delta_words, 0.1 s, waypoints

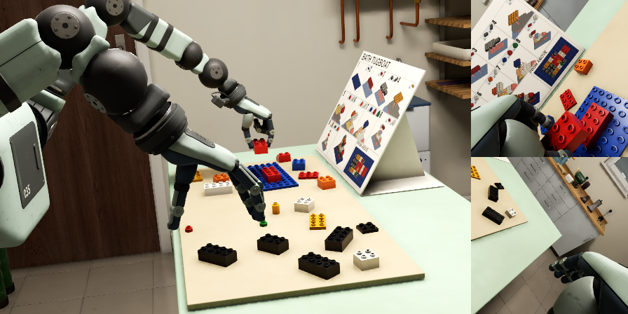R -49 275 737, 0 100 0, 97 0 23, 81, tips 13 -10 103, 18 89 104, 3 89 105, -11 90 102. L 27 389 1507, 0 100 -1, -100 0 -8, 17, tips 12 -18 105, 13 -57 105, 5 -38 54, -9 -36 48. Base. Camera 490, -2 27 96, 100 8 0

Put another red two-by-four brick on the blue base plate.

R near 1 tipaway 0 L down 20 away 30 ccw 7 close 15t501484496i502515496m500500500r500500499 B500500500
